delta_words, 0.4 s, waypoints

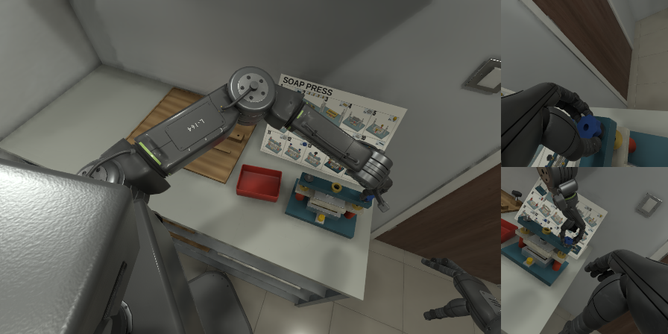R 376 503 52, -21 96 19, 31 -12 94, 81, tips 13 -10 103, 18 89 104, 3 90 105, -11 90 102, -24 88 86. L 359 580 296, -2 100 0, -92 -2 -39, 25, tips 13 -20 104, 21 -58 105, 4 -58 105, -8 -34 53, -17 -33 48. Base. Camera 753, 3 83 55, 100 -4 0

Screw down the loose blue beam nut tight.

R right 0t500500500 L right 1 up 2 away 1 tipnear 1 cw 57 tipright 1 close 15t500481494i498514496m501511497r500500497l500500498 B500500500
